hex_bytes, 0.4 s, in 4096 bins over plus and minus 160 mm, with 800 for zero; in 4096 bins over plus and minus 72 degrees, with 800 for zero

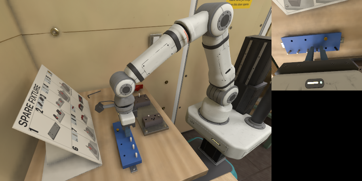R -48 430 374, 0 100 0, -31 0 95, 20. Camera 473, -1 53 85, 100 2 0

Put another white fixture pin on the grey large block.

8028007F7800800800FF3
